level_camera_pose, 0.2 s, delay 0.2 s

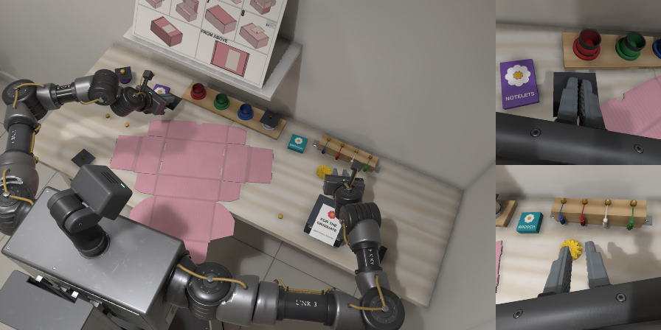R 314 1240 669, 9 61 79, 99 0 -11, 19. L -235 1265 965, 51 65 57, 75 0 -66, 5. Camera 2138, 2 87 49, 100 -3 0
R579810417509561579599500489019 L441816491551565557575500434005

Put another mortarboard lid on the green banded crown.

R594809401516559579598500480019 L463816495549564559577500436002
